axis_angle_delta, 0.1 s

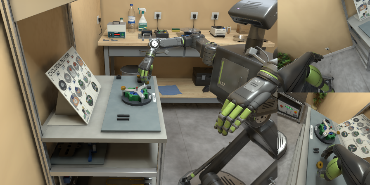R 296 -496 49, -1 0 -100, 76 65 -1, 42, tips 15 18 124, 24 75 125, 6 75 125, -10 40 66, -21 39 60. L 349 305 261, 0 0 -100, -100 -1 0, 96, tips 15 12 123, 21 -106 124, 4 -106 125, -13 -107 122, -28 -104 102. Base. Camera 781 691 618, -30 -83 -46, -94 34 1

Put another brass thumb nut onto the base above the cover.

right position: 0.0 -0.3 -0.4; rotation: 0.09 0.02 1.00 0.2; gripper: 4.2; thumb: 0.0 0.0 0.0; index: 0.0 0.0 -0.1; middle: 0.0 0.0 0.0; ring: 0.0 0.0 0.1; little: 0.0 0.0 0.1
left position: 0.0 0.0 0.0
base: 0.0 0.0 0.0
